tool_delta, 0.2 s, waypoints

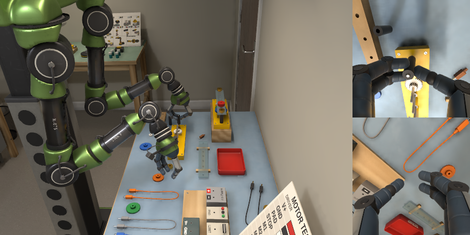R -64 735 849, 0 100 -1, -72 1 70, 24, tips 0 -21 146, 12 20 146, -12 20 146. L -28 783 1295, -10 99 2, 96 10 -25, 5, tips 0 11 129, 12 -11 130, -12 -11 131. Base. Camera 851, -3 51 86, 100 5 0

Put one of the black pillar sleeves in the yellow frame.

R500500500500500500501t500500500i500500500m500501500 L500500507500500500495t500497499i500503498m500504497 B500500500
